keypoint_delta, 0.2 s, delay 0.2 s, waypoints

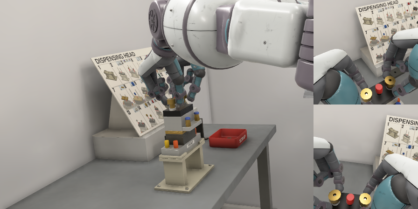R 53 175 1050, -25 92 -29, -76 0 65, 14, tips 19 35 153, 23 82 154, 9 55 79. L 18 172 984, 27 91 31, 77 -1 -64, 14, tips 21 -35 152, 23 -83 154, 9 -55 82. Camera 404, -2 18 98, 99 11 0

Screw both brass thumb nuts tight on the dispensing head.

R475500513558499492534500460t503498500i499505500m499500514 L527500488463500538439500506t500501501i499497501m500501507
